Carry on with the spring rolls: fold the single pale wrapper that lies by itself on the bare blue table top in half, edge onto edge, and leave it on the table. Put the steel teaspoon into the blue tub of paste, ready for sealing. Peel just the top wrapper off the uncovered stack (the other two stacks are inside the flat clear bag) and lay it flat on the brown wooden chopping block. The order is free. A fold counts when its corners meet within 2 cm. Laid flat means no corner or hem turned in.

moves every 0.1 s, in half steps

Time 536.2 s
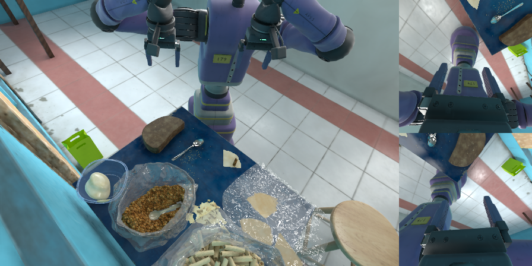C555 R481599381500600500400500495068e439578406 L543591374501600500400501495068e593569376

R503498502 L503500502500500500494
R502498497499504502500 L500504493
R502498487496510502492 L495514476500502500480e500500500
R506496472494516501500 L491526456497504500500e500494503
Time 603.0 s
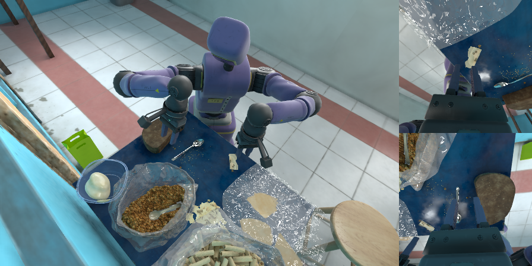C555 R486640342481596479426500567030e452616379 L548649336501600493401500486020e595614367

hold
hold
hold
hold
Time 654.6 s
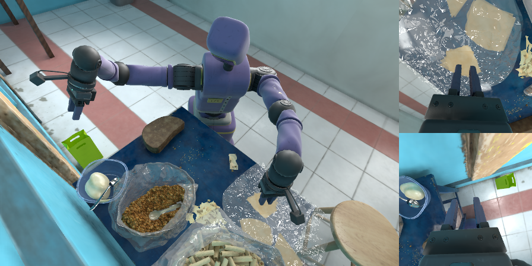C555 R413630353458585467438500579030e436630408 L562654299503598481401500489015e576620362

hold
hold
hold
hold
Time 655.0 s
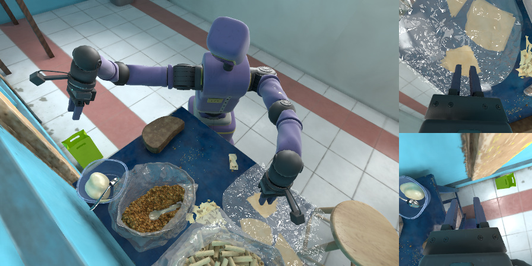C555 R413630353458585467438500579030e436630408 L562654299503598481401500489015e576620362

hold
hold
hold
hold
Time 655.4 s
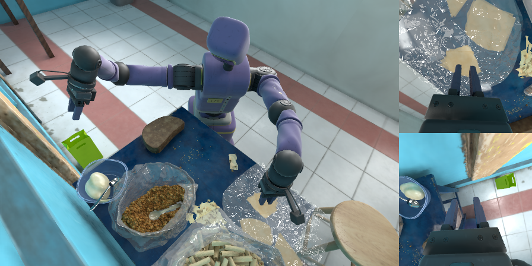C555 R413630353458585467438500579030e436630408 L562654299503598481401500489015e576620362

hold
hold
hold
hold
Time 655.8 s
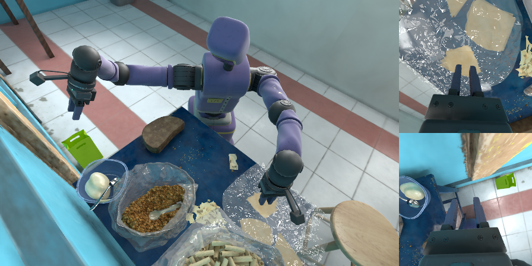C555 R413630353458585467438500579030e436630408 L562654299503598481401500489015e576620362

hold
hold
hold
hold
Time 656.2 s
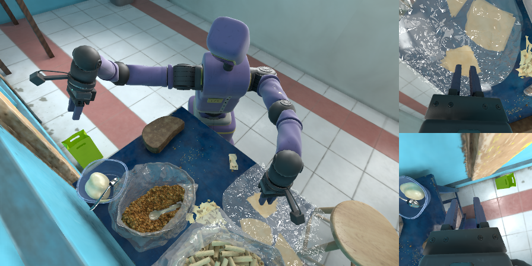C555 R413630353458585467438500579030e436630408 L562654299503598481401500489015e576620362

hold
hold
hold
hold
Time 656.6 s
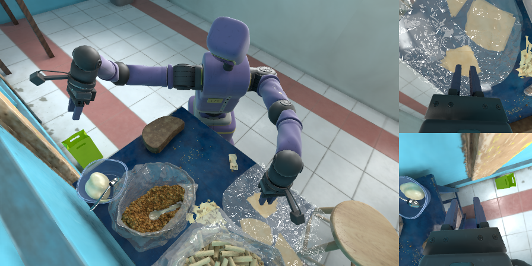C555 R413630353458585467438500579030e436630408 L562654299503598481401500489015e576620362

hold
hold
hold
hold
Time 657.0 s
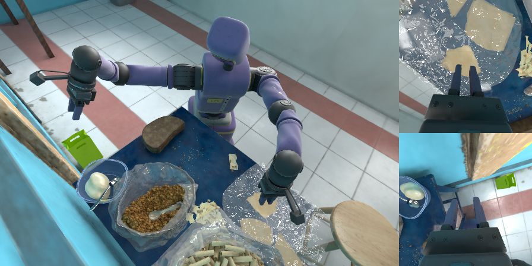C555 R413630353458585467438500579030e436630408 L562654299503598481401500489015e576620362

hold
hold
hold
hold
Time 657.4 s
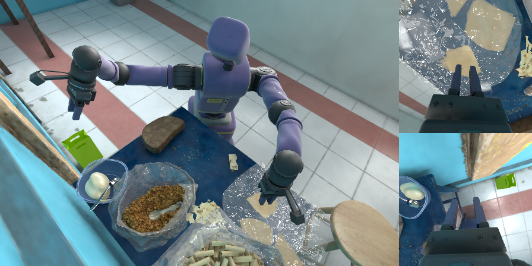C555 R413630353458585467438500579030e436630408 L562654299503598481401500489015e576620362

hold
hold
hold
hold
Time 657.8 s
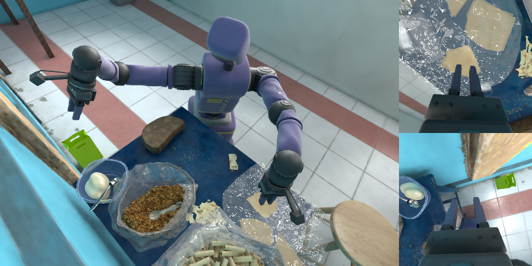C555 R413630353458585467438500579030e436630408 L562654299503598481401500489015e576620362

hold
hold
hold
hold
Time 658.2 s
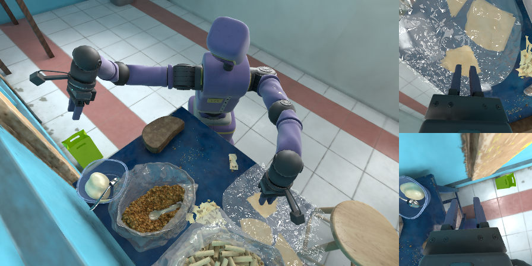C555 R413630353458585467438500579030e436630408 L562654299503598481401500489015e576620362

hold
hold
hold
hold
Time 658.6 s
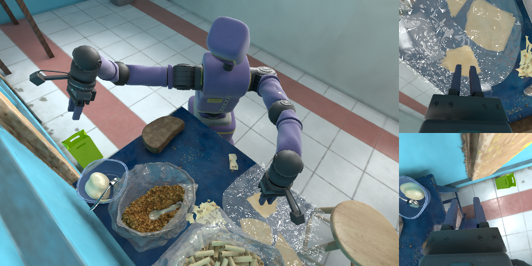C555 R413630353458585467438500579030e436630408 L562654299503598481401500489015e576620362

hold
hold
hold
hold
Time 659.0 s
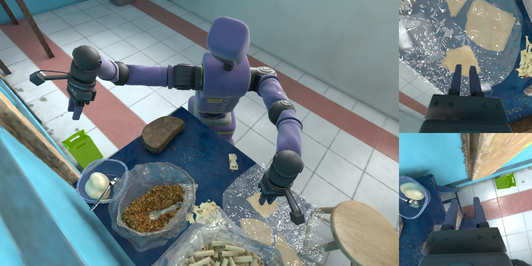C555 R413630353458585467438500579030e436630408 L562654299503598481401500489015e576620362

hold
hold
hold
hold
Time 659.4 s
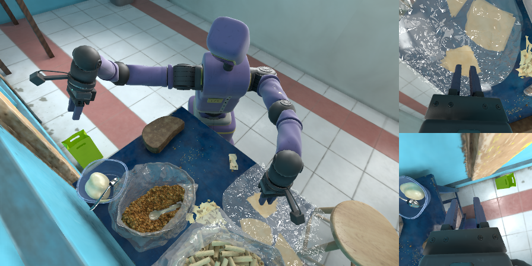C555 R413630353458585467438500579030e436630408 L562654299503598481401500489015e576620362

hold
hold
hold
hold
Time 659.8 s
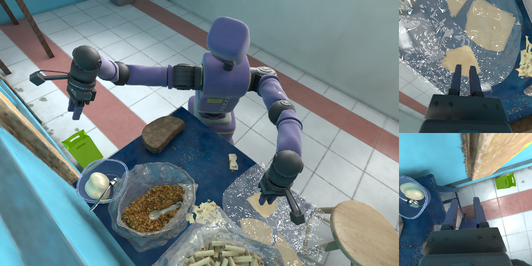C555 R413630353458585467438500579030e436630408 L562654299503598481401500489015e576620362

hold
hold
hold
hold
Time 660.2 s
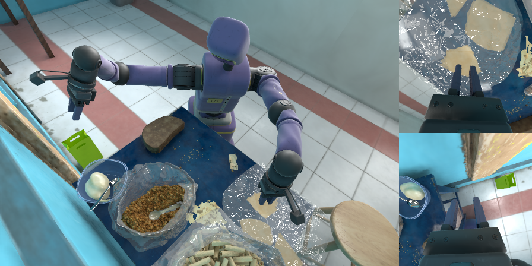C555 R413630353458585467438500579030e436630408 L562654299503598481401500489015e576620362

L503514512504500501500
L504526515509502502500
L504526515507502500500
L502520514
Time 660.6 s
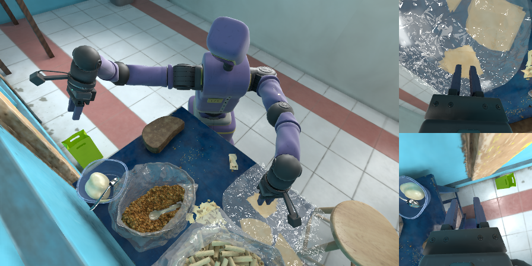C555 R413630353458585467438500579030e436630407 L563658300502599486401501490015e576623361

L503510510502500501500
hold
hold
L503500510
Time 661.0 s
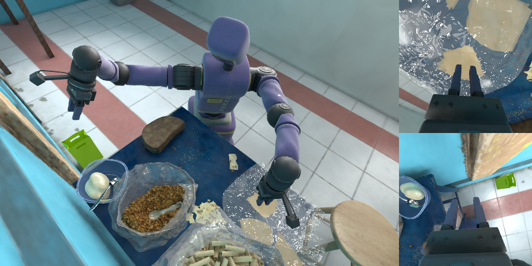C555 R413630353458585467438500579030e436630408 L563660300502599486401500490015e576623361

hold
hold
hold
hold
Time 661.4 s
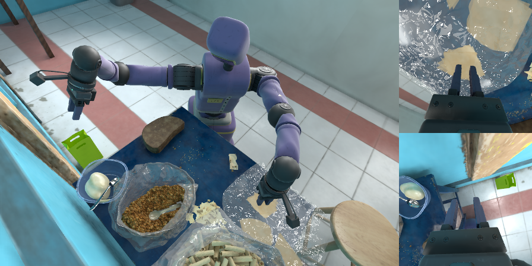C555 R413630353458585467438500579030e436630408 L563660300502599486401500490015e577623361

hold
hold
hold
hold
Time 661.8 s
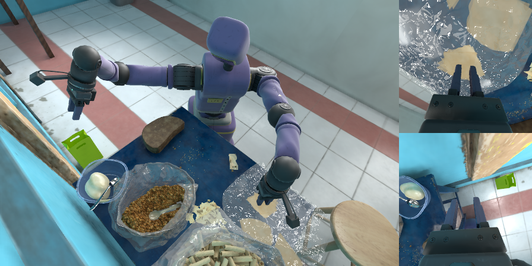C555 R413630353458585467438500579030e436630408 L563660300502599486401500490015e577623361

hold
hold
hold
L501504508
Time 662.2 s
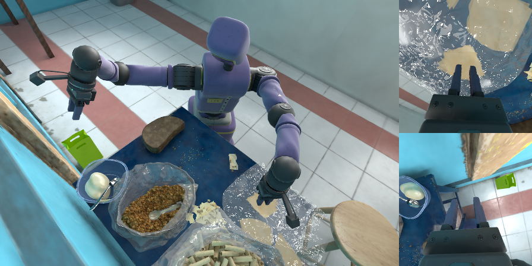C555 R413630353458585467438500579030e436630408 L563660300502599486401500490015e577623361

L501508508
hold
hold
hold
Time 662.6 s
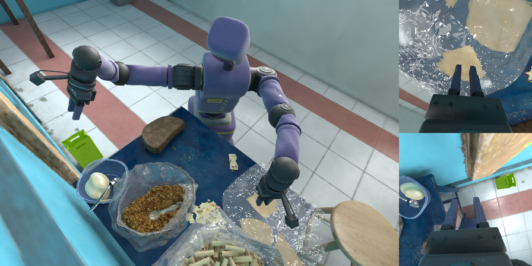C555 R413630353458585467438500579030e436630408 L563661300502599486401500490015e577624361

hold
hold
hold
hold
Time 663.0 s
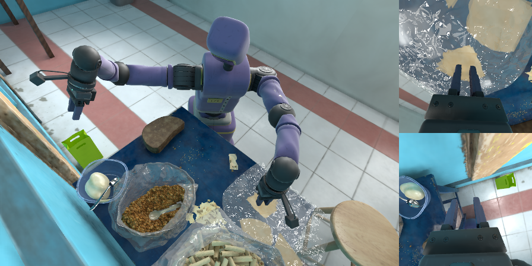C555 R413630353458585467438500579030e436630407 L563661300502599486401500490015e577624361

hold
hold
hold
hold
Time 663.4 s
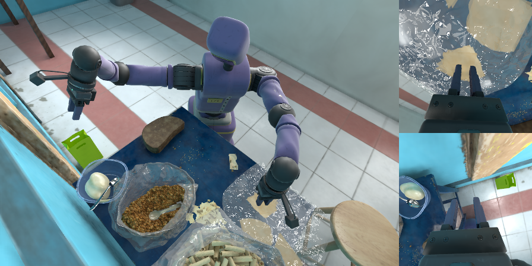C555 R413630353458585467438500579030e436630407 L563661300502599486401500490015e577624361

hold
hold
hold
hold
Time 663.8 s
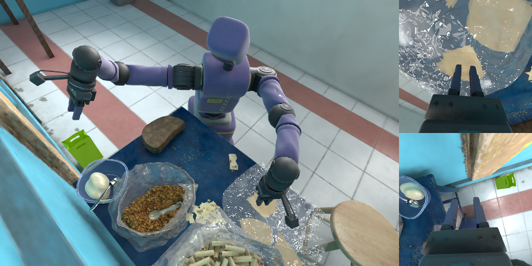C555 R413630353458585467438500579030e436630407 L563661300502599486401500490015e577624361

hold
hold
hold
hold
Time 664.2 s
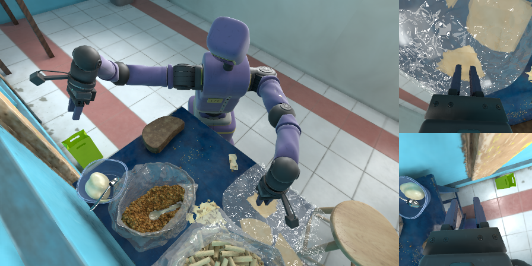C555 R413630353458585467438500579030e436630407 L563661300502599486401500490015e577624361

hold
hold
hold
hold
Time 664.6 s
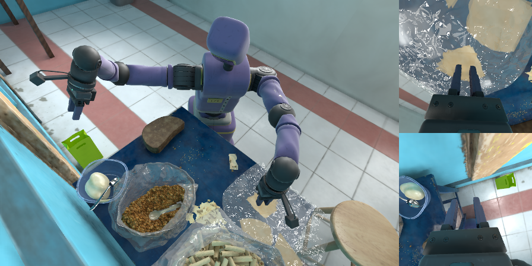C555 R413630353458585467438500579030e436630407 L563661300502599486401500490015e577624361

hold
hold
hold
hold
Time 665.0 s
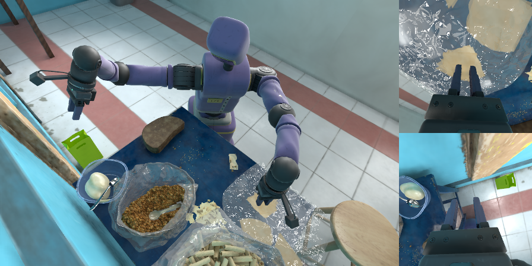C555 R413630353458585467438500579030e436630407 L563661300502599486401500490015e577624361

hold
hold
hold
hold
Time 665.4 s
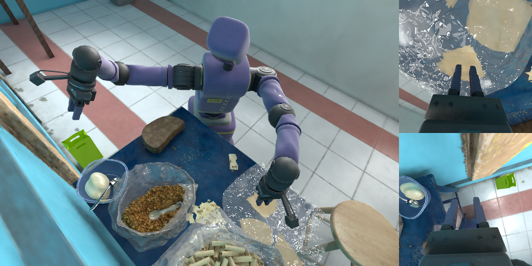C555 R413630353458585467438500579030e436630407 L563661300502599486401500490015e577624361

hold
hold
hold
hold
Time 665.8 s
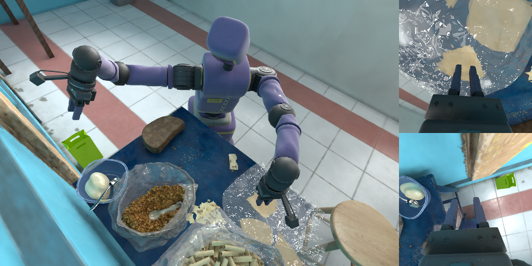C555 R413630353458585467438500579030e436630407 L563661300502599486401500490015e577624361

hold
hold
hold
hold
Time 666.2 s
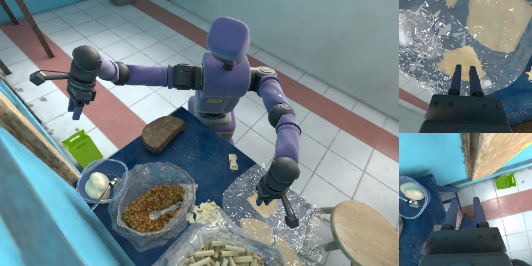C555 R413630353458585467438500579030e436630407 L563661300502599486401500490015e577624361

hold
hold
hold
hold
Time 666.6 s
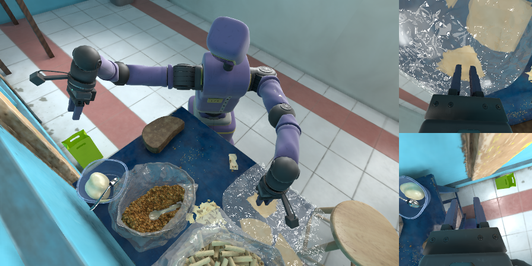C555 R413630353458585467438500579030e436630407 L563661300502599486401500490015e577624361

hold
hold
hold
hold
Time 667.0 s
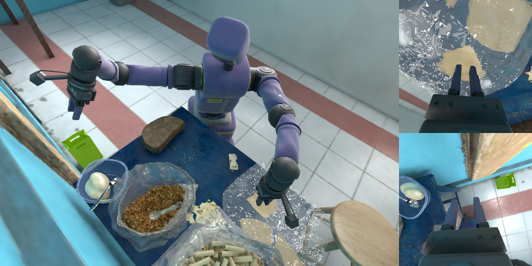C555 R413630353458585467438500579030e436630407 L563661300502599486401500490015e577624361

hold
hold
hold
hold
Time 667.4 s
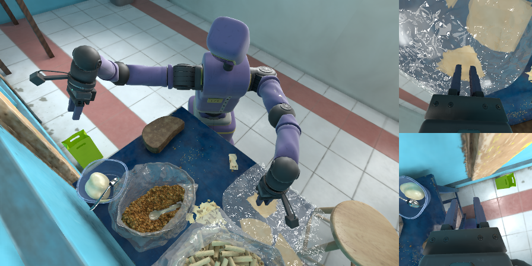C555 R413630353458585467438500579030e436630407 L563661300502599486401500490015e577624361

hold
hold
hold
hold
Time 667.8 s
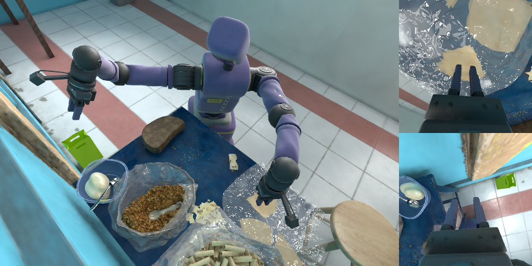C555 R413630353458585467438500579030e436630407 L563661300502599486401500490015e577624361

hold
hold
L502502507500500500494
hold
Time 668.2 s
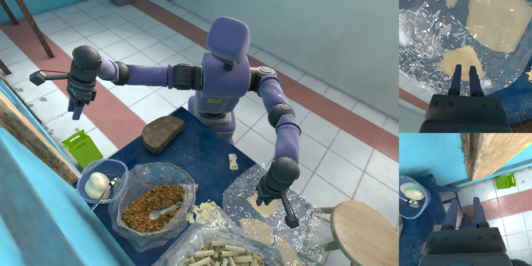C555 R413630353458585467438500579030e436630407 L563661300502599487401500490015e577624361

L503500510500500500494
hold
L502502507497500500503
hold
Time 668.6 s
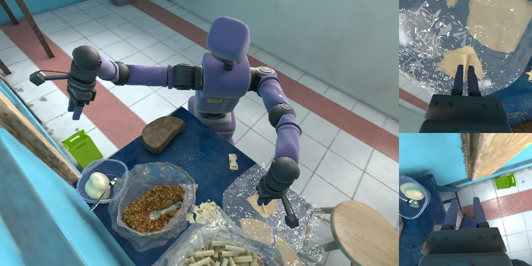C555 R413630353458585467438500579030e436630407 L563661300502599486401500489008e578624361

L501500508500500500500
hold
L502502507500500500496
hold
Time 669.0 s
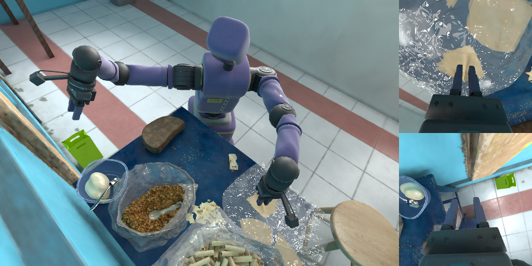C555 R413630353458585467438500579030e436630407 L563661301502599486401500489010e578624361

hold
L501500508500500500504
L501500508500500500497
L502502507500500500497
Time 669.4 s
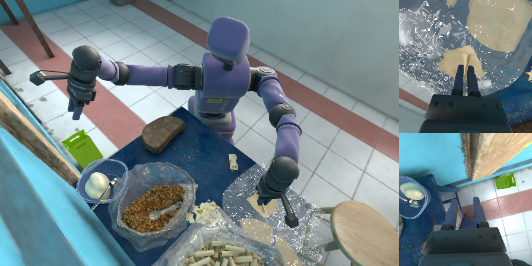C555 R413630353458585467438500579030e436630407 L563661301502599486401501489007e578624361

hold
L502500507500500500505
hold
L501502508499500502495
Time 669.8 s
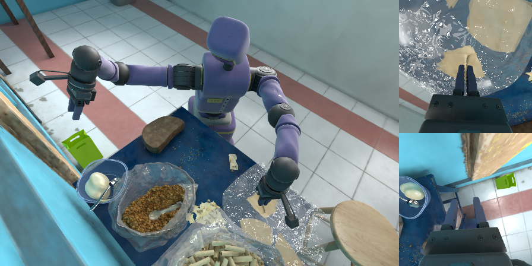C555 R413630353458585467438500579030e436630407 L563661300502599486401501489004e577624361

hold
hold
hold
hold
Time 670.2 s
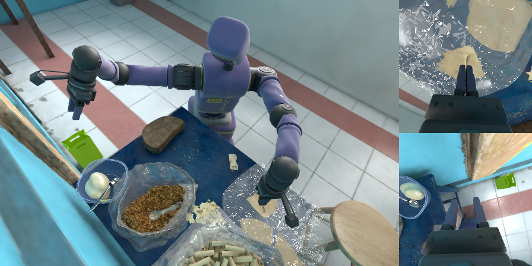C555 R413630353458585467438500579030e436630407 L563661301502599486401500489001e578624361

hold
hold
hold
hold
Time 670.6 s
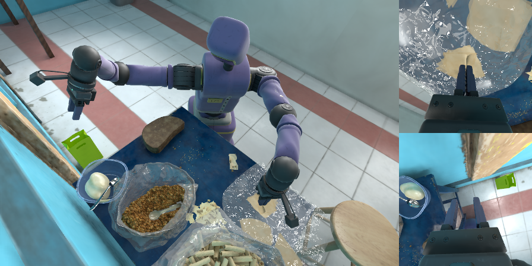C555 R413630353458585467438500579030e436630407 L563661301502599486401500489001e578624361

hold
hold
hold
hold
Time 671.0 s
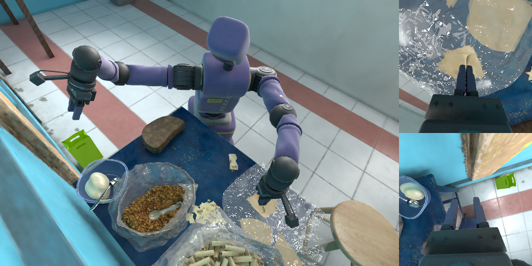C555 R413630353458585467438500579030e436630407 L563661301502599486401500489001e578624361

hold
hold
hold
hold
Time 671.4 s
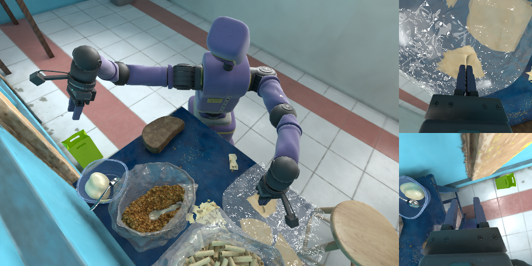C555 R413630353458585467438500579030e436630407 L563661301502599486401500489001e578624361

hold
hold
hold
hold
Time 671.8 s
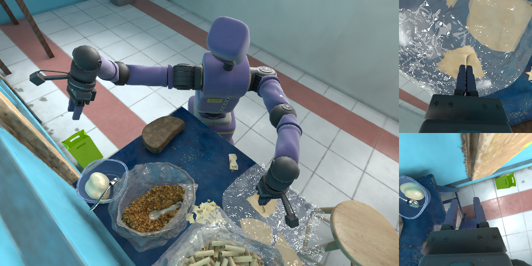C555 R413630353458585467438500579030e436630407 L563661301502599486401500489001e578624361

hold
hold
hold
hold
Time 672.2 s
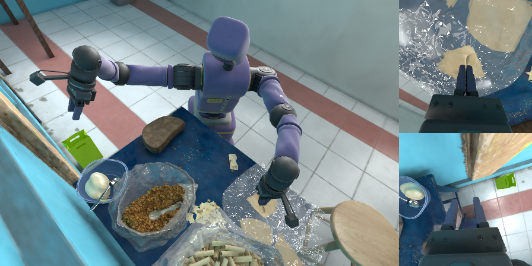C555 R413630353458585467438500579030e436630407 L563661301502599486401500489001e578624361

L504486511
L505472514498500499500
L501464518496502499500
L498460526494504501500
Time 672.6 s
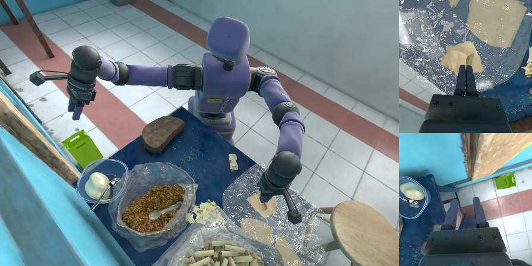C555 R413630353458585467438500579030e436630407 L563656302502599484400501490001e581621362

L494454535494508501500
L487448540494510501500
L488456536496510499500
L492470527496508499500
